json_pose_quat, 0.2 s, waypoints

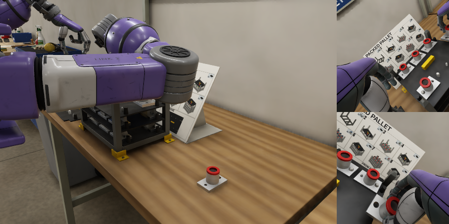R 482 37 206, 1 0 -100, 100 -4 1, 28, tips 15 24 124, 24 67 126, 6 67 125, -10 43 56. L 399 371 307, 0 0 -100, -96 29 0, 50, tips 15 -14 124, 23 -79 126, 6 -79 125, -10 -41 66. Base. Camera 44 -641 451, 58 73 -36, 78 -62 0
{"right": {"position": [0.482, 0.037, 0.206], "rotation": [0.003, 0.722, 0.692, 0.001], "gripper": 0.028, "thumb": [0.015, 0.024, 0.124], "index": [0.024, 0.067, 0.126], "middle": [0.006, 0.067, 0.125], "ring": [-0.010, 0.043, 0.056]}, "left": {"position": [0.399, 0.371, 0.307], "rotation": [0.001, -0.594, 0.804, -0.002], "gripper": 0.050, "thumb": [0.015, -0.014, 0.124], "index": [0.023, -0.079, 0.126], "middle": [0.006, -0.079, 0.125], "ring": [-0.010, -0.041, 0.066]}, "base": [0.000, 0.000, 0.000]}

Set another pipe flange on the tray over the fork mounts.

{"right": {"position": [0.449, 0.081, 0.210], "rotation": [0.002, 0.713, 0.701, 0.001], "gripper": 0.013, "thumb": [0.016, 0.037, 0.121], "index": [0.022, 0.059, 0.123], "middle": [0.006, 0.060, 0.123]}, "left": {"position": [0.398, 0.371, 0.306], "thumb": [0.015, -0.015, 0.124]}}
